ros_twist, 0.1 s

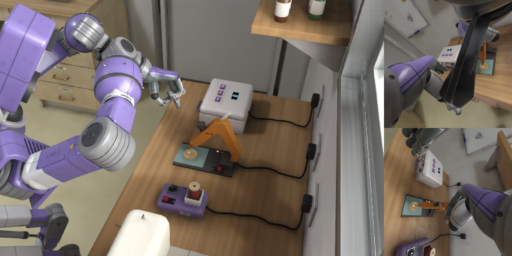R 559 -168 244, 12 -49 -87, 98 22 1, 0, tips 20 43 97, 16 64 128, 5 44 88, -10 39 74. L 497 -7 243, 0 0 -100, -100 0 0, 96, tips 15 12 123, 21 -106 124, 4 -106 125, -13 -107 122. Camera 173 -974 947, 37 65 -66, 88 -48 1

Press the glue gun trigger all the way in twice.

right_twist: {linear: {x: 0.000, y: 0.000, z: 0.000}, angular: {x: 0.00, y: 0.00, z: 0.00}}
right_gripper: {position: 0.088}
right_thumb: {thumb_x: -0.009, thumb_y: -0.107, thumb_z: -0.014}
right_index: {index_x: 0.008, index_y: 0.030, index_z: -0.003}
right_middle: {middle_x: 0.003, middle_y: 0.218, middle_z: 0.018}
right_ring: {ring_x: -0.002, ring_y: 0.265, ring_z: 0.068}
left_twist: {linear: {x: 0.000, y: 0.000, z: 0.000}, angular: {x: 0.00, y: 0.00, z: 0.00}}
left_gripper: {position: 0.096}
left_thumb: {thumb_x: 0.000, thumb_y: 0.000, thumb_z: 0.000}
left_index: {index_x: 0.000, index_y: 0.000, index_z: 0.000}
left_middle: {middle_x: 0.000, middle_y: 0.000, middle_z: 0.000}
left_ring: {ring_x: 0.000, ring_y: 0.000, ring_z: 0.000}
